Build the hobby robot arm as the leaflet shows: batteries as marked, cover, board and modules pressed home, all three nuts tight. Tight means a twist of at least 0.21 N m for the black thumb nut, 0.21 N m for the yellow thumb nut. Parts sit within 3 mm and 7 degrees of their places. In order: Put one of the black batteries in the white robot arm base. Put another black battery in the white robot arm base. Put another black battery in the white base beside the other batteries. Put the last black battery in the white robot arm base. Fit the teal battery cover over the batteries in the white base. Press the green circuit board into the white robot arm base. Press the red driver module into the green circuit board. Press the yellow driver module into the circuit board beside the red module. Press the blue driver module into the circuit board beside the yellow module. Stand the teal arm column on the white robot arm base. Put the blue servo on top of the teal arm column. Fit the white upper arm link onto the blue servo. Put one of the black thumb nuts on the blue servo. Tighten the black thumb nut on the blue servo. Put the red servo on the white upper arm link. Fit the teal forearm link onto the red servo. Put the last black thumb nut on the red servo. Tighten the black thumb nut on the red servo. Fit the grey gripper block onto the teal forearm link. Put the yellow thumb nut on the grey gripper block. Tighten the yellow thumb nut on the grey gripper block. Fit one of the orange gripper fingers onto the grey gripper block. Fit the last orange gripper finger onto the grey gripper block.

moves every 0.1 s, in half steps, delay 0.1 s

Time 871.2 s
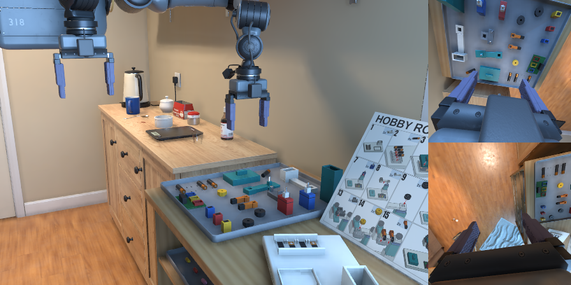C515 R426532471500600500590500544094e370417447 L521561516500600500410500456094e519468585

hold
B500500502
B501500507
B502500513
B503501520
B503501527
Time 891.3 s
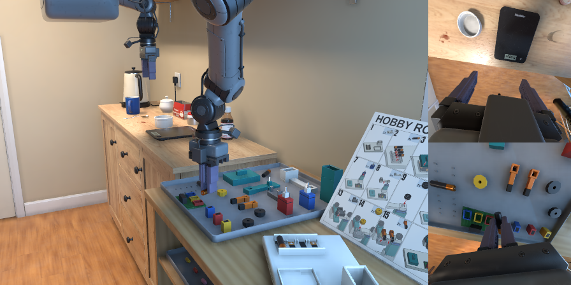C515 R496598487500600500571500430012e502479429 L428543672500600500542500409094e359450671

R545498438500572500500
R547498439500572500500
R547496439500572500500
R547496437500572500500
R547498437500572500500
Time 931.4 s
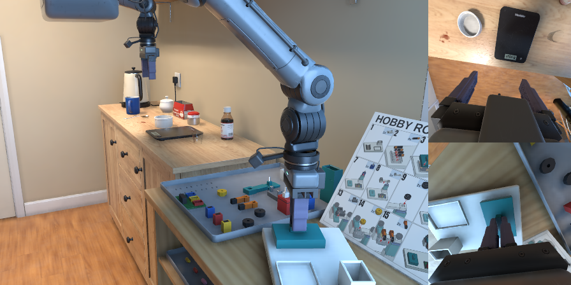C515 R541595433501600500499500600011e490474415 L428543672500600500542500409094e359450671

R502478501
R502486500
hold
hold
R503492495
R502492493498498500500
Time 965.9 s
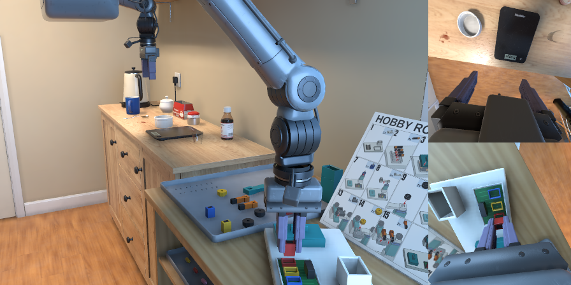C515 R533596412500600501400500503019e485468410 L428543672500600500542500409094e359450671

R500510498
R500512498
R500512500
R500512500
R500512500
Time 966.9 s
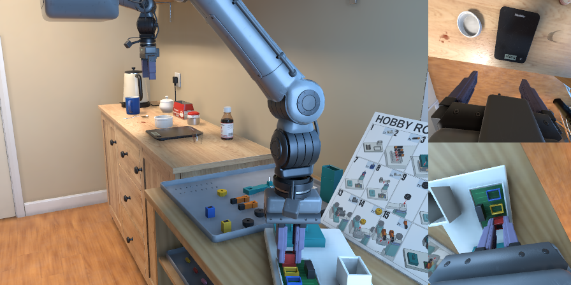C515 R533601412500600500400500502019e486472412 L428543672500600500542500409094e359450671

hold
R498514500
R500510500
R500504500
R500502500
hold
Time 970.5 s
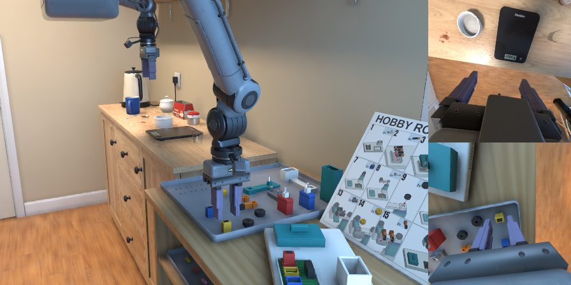C515 R505600455500600500410500456034e486472412 L428543672500600500542500409094e359450672

R500530500
R500516500
hold
R502500500
R500500500500500500466
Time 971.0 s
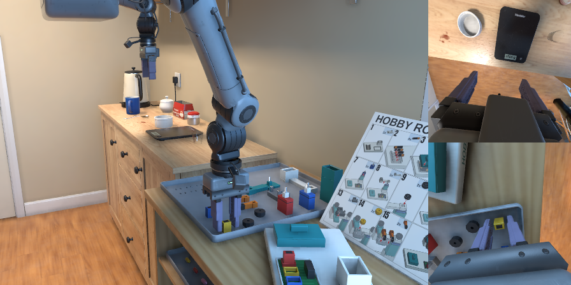C515 R505607456500600500411500455034e487476414 L428543672500600500542500409094e359450672

hold
R500500500
hold
hold
hold
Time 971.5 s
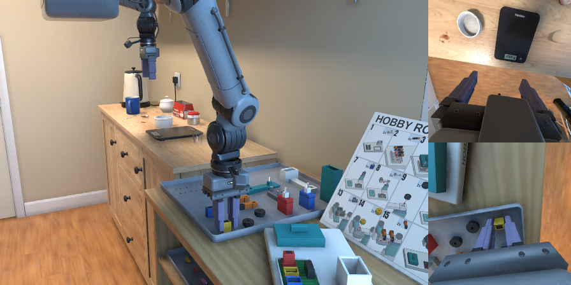C515 R505607456500600500411500455020e487476414 L428543672500600500542500409094e359450672

hold
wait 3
R500478500
R502458493500502500500
R519452467500508500500
R534456443500516500500
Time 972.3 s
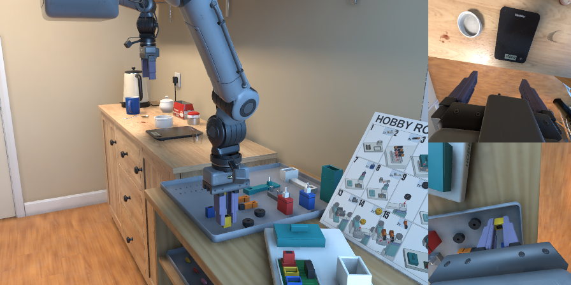C515 R505602455500600500410501456019e486473412 L428543672500600500542500409094e359450672

R546464419500522500500
R553474403500526500500
R555478396500528502500
R556478398500528500500
R555480404500526500500
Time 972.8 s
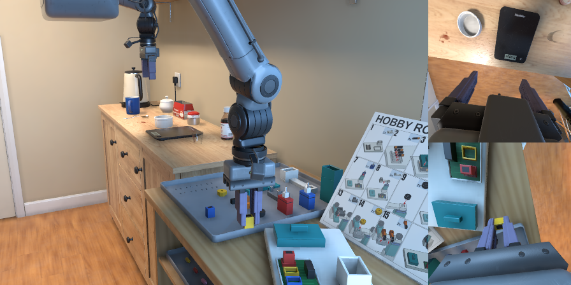C515 R517593433500600501403500476019e482462407 L428543672500600500542500409094e359449672

R549486412500524500500
R543500424500522500500
R537516433498518500500
R527524450498514500500
R519522467500510498500
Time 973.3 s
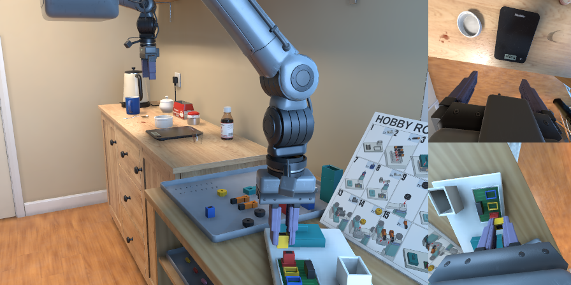C515 R530591409500600501400500497019e483463408 L428543672500600500542500409094e359450672

R510514481
hold
hold
hold
hold
R500504502500500502500
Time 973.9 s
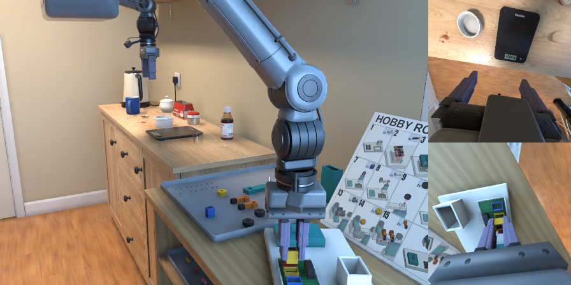C515 R533595405501600501400501502019e484467410 L428543672500600500542500409094e359450672

R500510502
R500512502
R498512500
R500510498498502500500
R500510500
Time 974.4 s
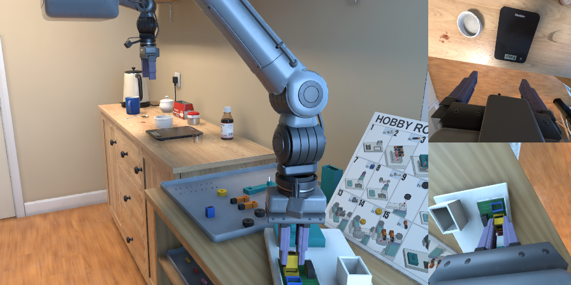C515 R533597405500600501400500502019e485469411 L428543672500600500542500409094e359450672

R500510502500500500500
R500512500
R500512500
R500514500
R500516500
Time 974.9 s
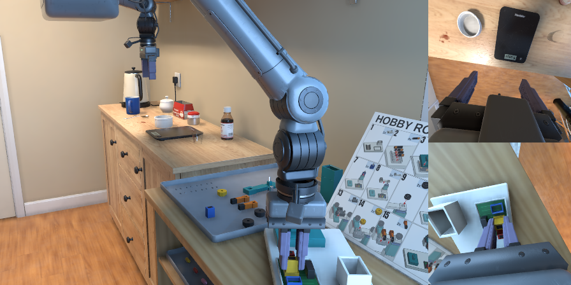C515 R533599405499600500400499503019e486471412 L428543672500600500542500409094e359450672

R498518500
R500520500
R500516500
R499502502500500500500
hold
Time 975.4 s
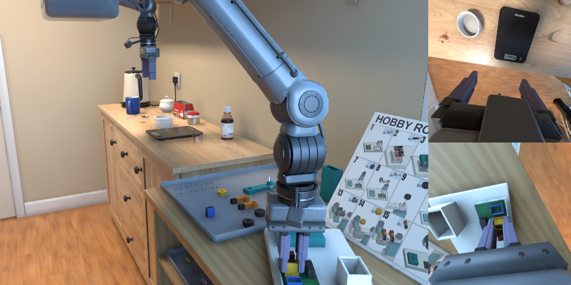C515 R533601405499600501400499503019e486473412 L428543672500600500542500409094e359450672

hold
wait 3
R499502502500500500510
R499502502500500500508
hold
hold
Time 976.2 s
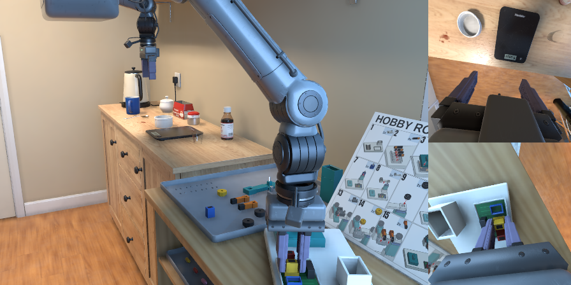C515 R533601405499600501400499503029e486472412 L428543672500600500542500409094e359450671

hold
hold
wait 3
R500482500
R499464502
R490458519500496500500
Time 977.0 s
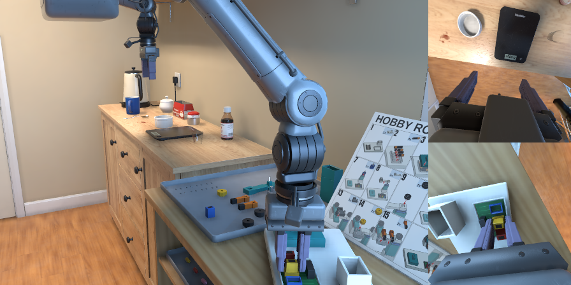C515 R532599405499600501400499503027e486471412 L428543672500600500542500409094e359450672

R477466542500492500507
R463484569500486500500
R453498585502484500500
R449506595502482501500
R449510595500482500500
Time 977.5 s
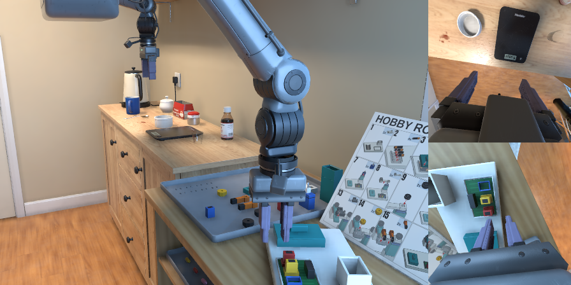C515 R525593419500600501400500493034e483462407 L428543672500600500542500409094e359450672

R449512597500482500500
R447512595500482500500
R449512595500482500500
R449512595500482500500
R449514597500482500500
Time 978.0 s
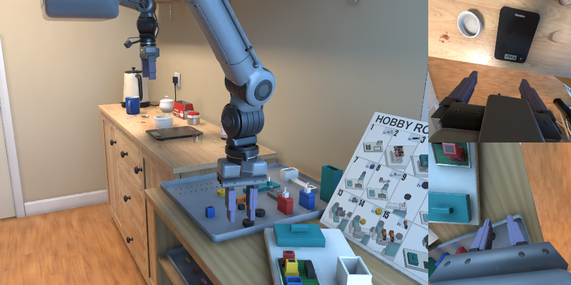C515 R511595445500600500403500476034e483466409 L428543672500600500542500409094e359450672

R450512592500482500500
R453510585500484500500e517540527
R457510576500486500500
R471508558500488500500
R478506538500492502500
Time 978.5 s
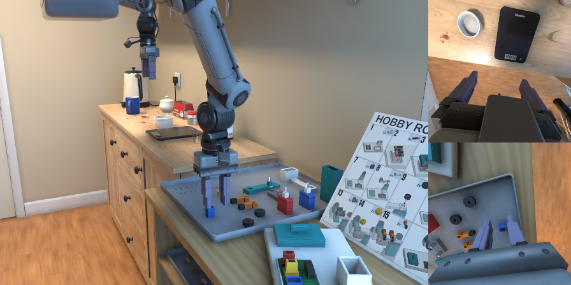C515 R498599470500600500408500461034e487477415 L428543672500600500542500409094e359450672

R490502517
R497500505
hold
hold
R500516500500500498500
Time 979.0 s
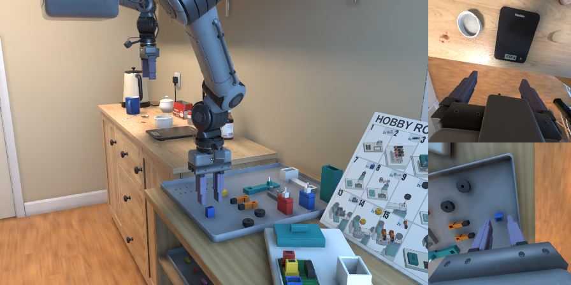C515 R495599475499600500409499458034e488481417 L428543672500600500542500409094e359450671

R500532500500498498500
R498536500
R502528500
R501516498
hold
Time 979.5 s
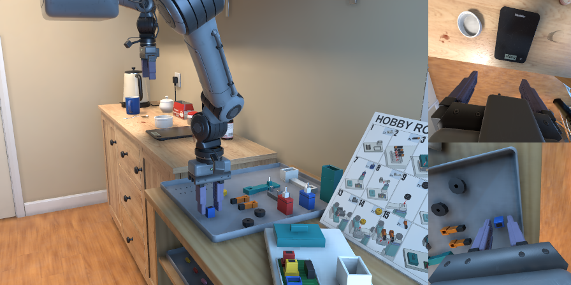C515 R495606475500600500410500457034e488485419 L428543672500600500542500409094e359450672

R500500500
R500500500500500500466
hold
R500500500
hold
hold
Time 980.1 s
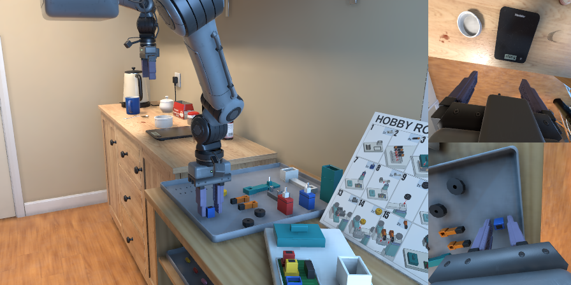C515 R495607475500600500410500457028e488485419 L428543672500600500542500409094e359450672

hold
hold
hold
R500480500
R503462495
R513456476500504500500
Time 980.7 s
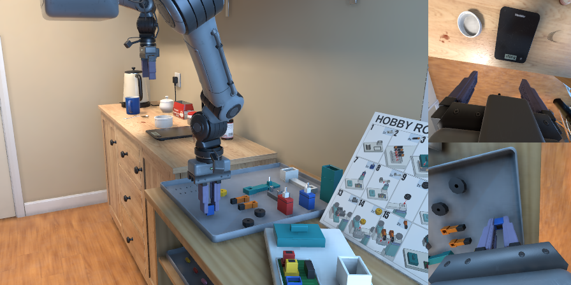C515 R495604475500600500410500457019e488484419 L428543672500600500542500409094e359450672

R522460454500510500500
R534472428500512500500
R544482411500514500500
R548486402500516500500
R548488400500518500500
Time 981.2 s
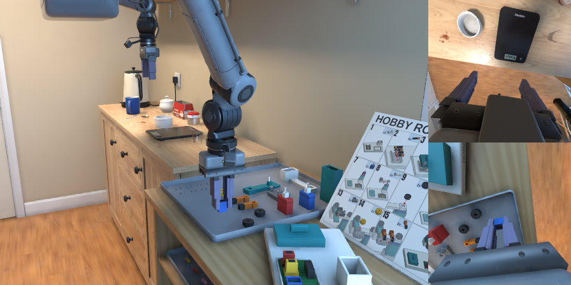C515 R504596457500600500406500466019e485471411 L428543672500600500542500409094e359449671

R548486402500518500500
R549486404500516500500
R549486404500516500500
R546488402500518500500
R546488400500518500500
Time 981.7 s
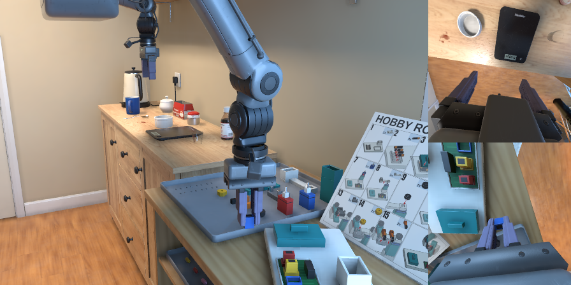C515 R517592430500600500402500483019e482461407 L428543672500600500542500409094e359449672

R545488407500516500500
R540492418500514498500
R535498430500512498500
R532510435498510500500
R531518439498510500500
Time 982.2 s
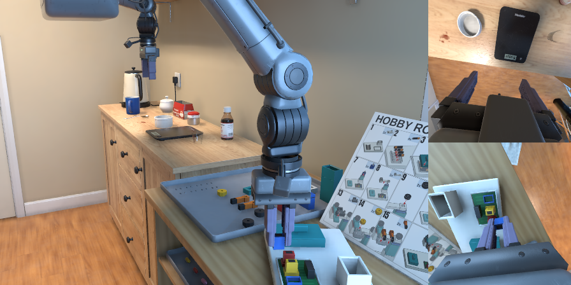C515 R528590407501600500400501496019e481460406 L428543672500600500542500409094e359449672

R522522456500508500500
R513520470500506500500
R507512486
R503504495
hold
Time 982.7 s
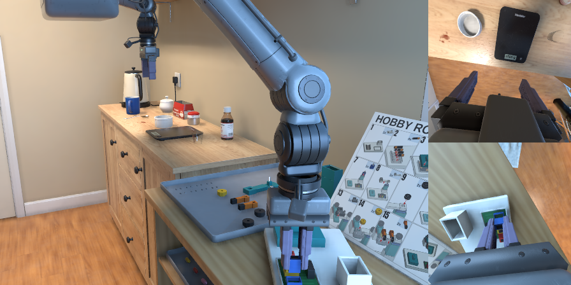C515 R532595398500600500400500502019e484468410 L428543672500600500542500409094e359450672

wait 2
R500504500
R500510500
R500512502
R500512500
R500512500
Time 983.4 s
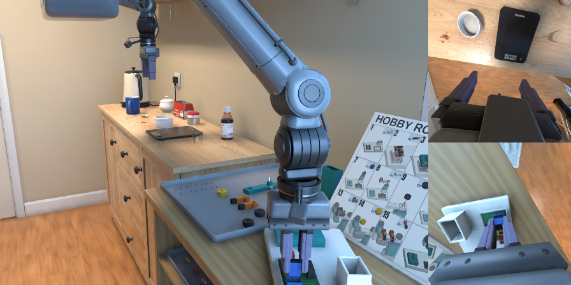C515 R532596398500600500400500502019e484470410 L428543672500600500542500409094e359450672

R500512500
R500510500
R500510500
R500512500
R498514500
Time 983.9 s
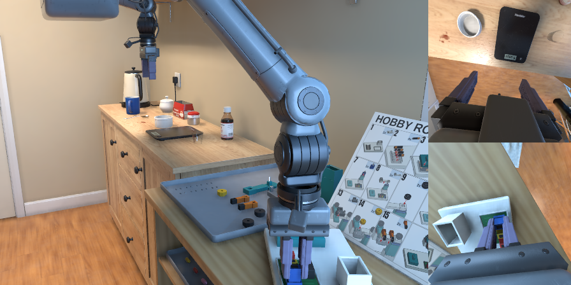C515 R533599398500600500400500502019e485472411 L428543672500600500542500409094e359449672

R498516500
R498520500
R498520500e506512509
R498516500e510508508
Re508512506
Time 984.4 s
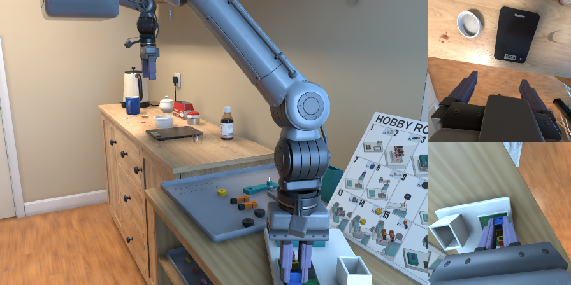C515 R533601398500600501400500502019e486474412 L428543672500600500542500409094e359450672

R498514500
R498510500
R498504500
R498502500
hold
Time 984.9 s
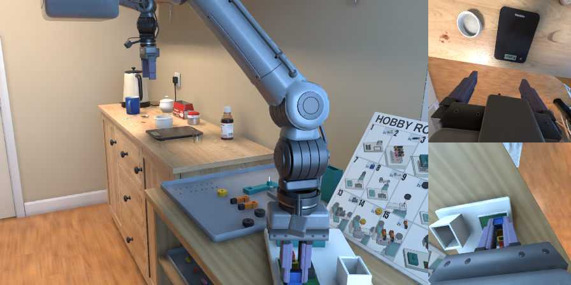C515 R533601398500600500400500502019e486473412 L428543672500600500542500409094e359450671

hold
R500502500500500500510
R500502500500500500508
hold
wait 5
R500480502
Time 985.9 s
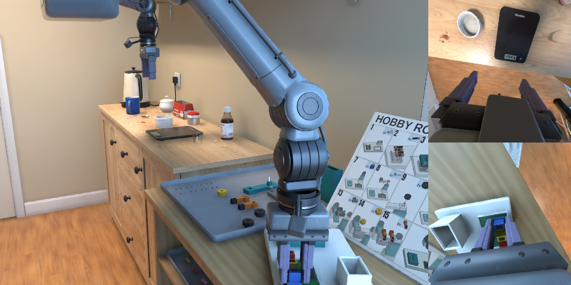C515 R532601398500600500400500502027e486473412 L428543672500600500542500409094e359450672

R501458506500498500500
R512450524500486500500
R523454552500470500536
R536460580500456500500
R541466593500446502500
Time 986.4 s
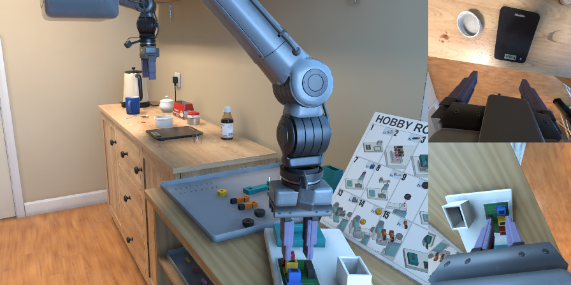C515 R535591404501600500400501490027e485465409 L428543672500600500542500409094e359450671

R543470603500440502500
R543470603500440500500
R546470604500442500500
R545470602500442500500
R545470602500440500500
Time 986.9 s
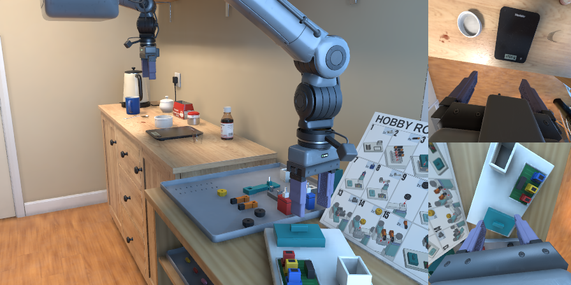C515 R547582431500600500420500440063e491467414 L428543672500600500542500409094e359450672

R543470603500440500500
R546470604500442500500
R545472602500442500500
R545472602500440500500
R543472603498440500500
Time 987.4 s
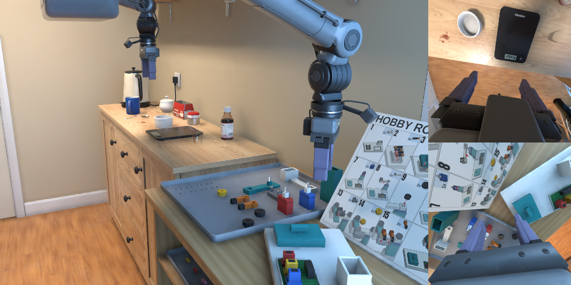C515 R560574459500600501466501406063e502472427 L428543672500600500542500409094e359450672

R543478603498442500500e550500580
R543488603500442500500
R541498595500446500500
R535508584500450500500
R528512565500460500500
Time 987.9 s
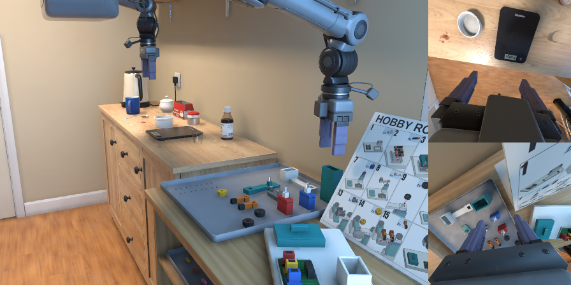C515 R572569487500600500521500402063e516473450 L428543672500600500542500409094e359450671

R522518548500472500500
R513536528500484500500
R505554513500494498500
R499554502
R498544500
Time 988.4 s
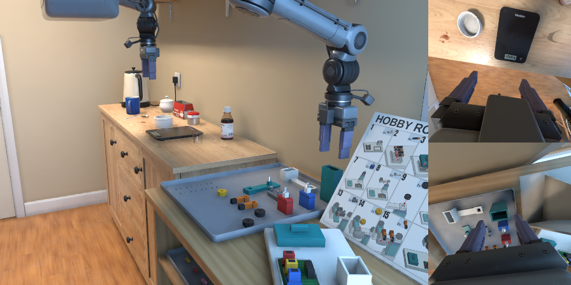C515 R577577499500600500543500410063e519477467 L428543672500600500542500409094e359450672

R502524500
hold
hold
hold
R500516500
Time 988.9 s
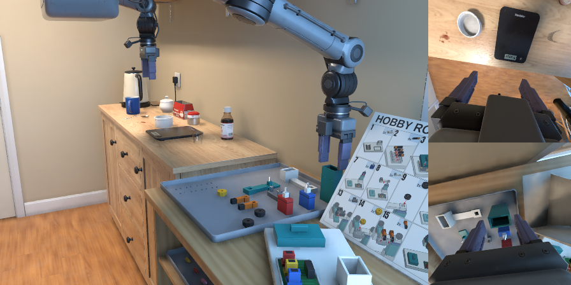C515 R577583499500600500543500410063e519480470 L428543672500600500542500409094e359450672

R500532498500498500500
R496536499
R500528500
R500516500
hold
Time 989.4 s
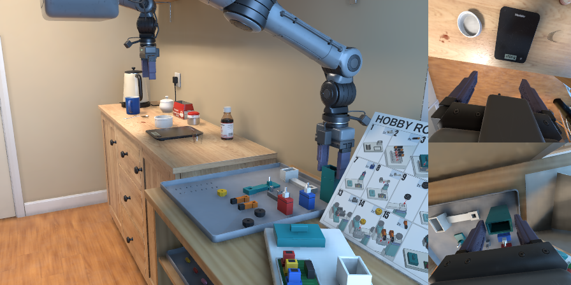C515 R577590499500600500544500410063e518484475 L428543672500600500542500409094e359450672

hold
R500500502500500500460
R500500502500500500460
R500500500500500500460
hold
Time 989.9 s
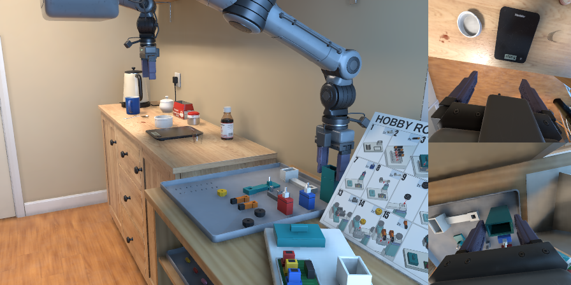C515 R577591499500600500544500410063e517484476 L428543672500600500542500409094e359450672

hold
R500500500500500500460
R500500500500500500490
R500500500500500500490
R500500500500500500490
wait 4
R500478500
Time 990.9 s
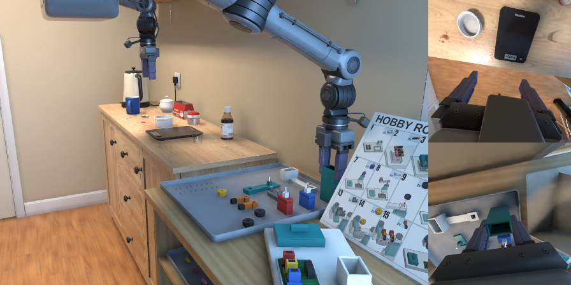C515 R577591499500600500544500410048e517484476 L428543672500600500542500409094e359450672

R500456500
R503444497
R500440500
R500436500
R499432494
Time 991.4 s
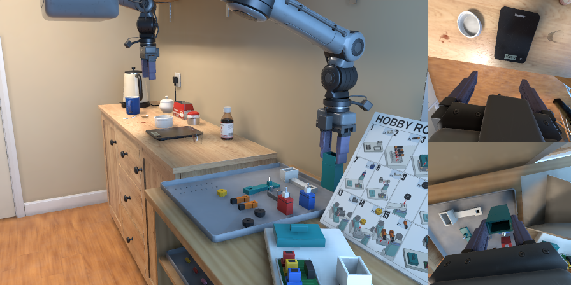C515 R577578499501600500544500410049e519478467 L428543672500600500542500409094e359449671

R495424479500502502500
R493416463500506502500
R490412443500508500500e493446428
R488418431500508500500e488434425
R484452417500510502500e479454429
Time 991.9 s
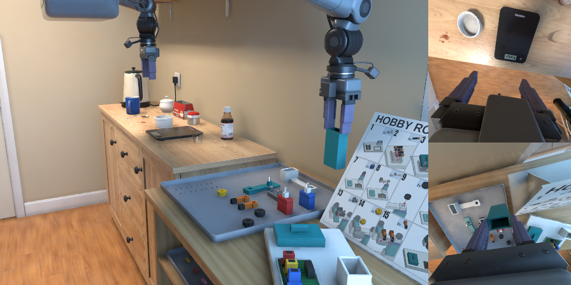C515 R575556489501600500540500408048e518467451 L428543672500600500542500409094e359449672

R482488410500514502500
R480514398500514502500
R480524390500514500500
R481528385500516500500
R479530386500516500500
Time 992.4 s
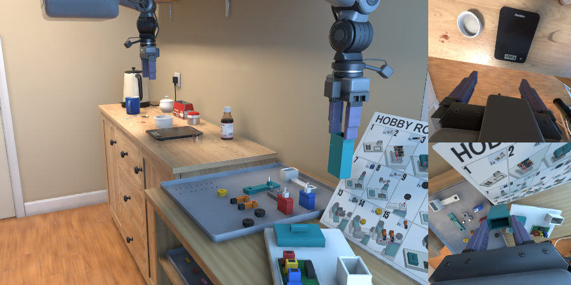C515 R570555461500600500528500404048e510461433 L428543672500600500542500409094e359449672

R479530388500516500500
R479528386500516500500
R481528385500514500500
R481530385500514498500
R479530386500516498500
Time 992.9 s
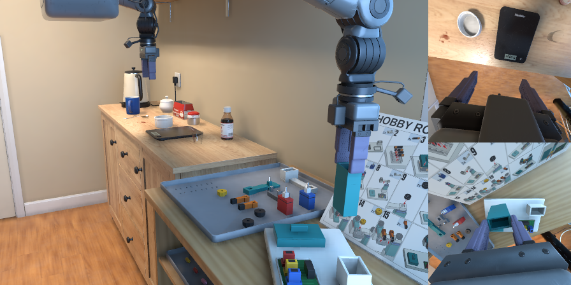C515 R564563430500600501513501401048e500461420 L428543672500600500542500409094e359449672

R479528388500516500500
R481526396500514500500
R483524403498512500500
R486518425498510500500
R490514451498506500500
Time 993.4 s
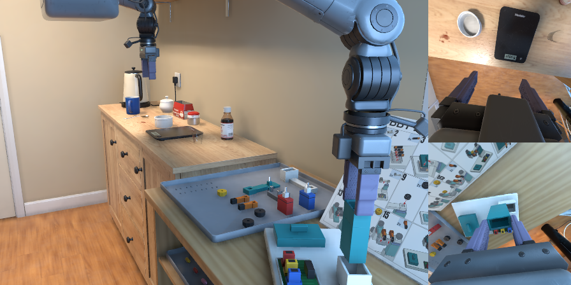C515 R559570401500600501500501400048e496464417 L428543672500600500542500409094e359449672

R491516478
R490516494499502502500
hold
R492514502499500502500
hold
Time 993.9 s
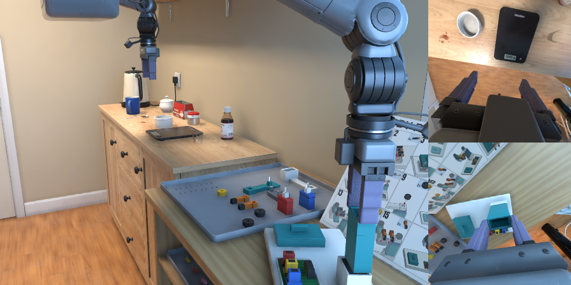C515 R558570396501600501497501400048e495464417 L428543672500600500542500409094e359450672

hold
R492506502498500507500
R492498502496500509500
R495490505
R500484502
